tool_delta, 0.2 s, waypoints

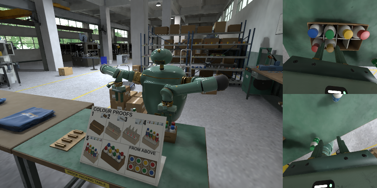R -181 412 1111, 0 100 0, -79 0 62, 45. L 159 479 862, 0 100 0, -86 0 52, 34. Base. Camera 1432, 0 31 95, 100 1 0

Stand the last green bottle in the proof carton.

R495485500500500501500 L500500475499500501503 B500500500
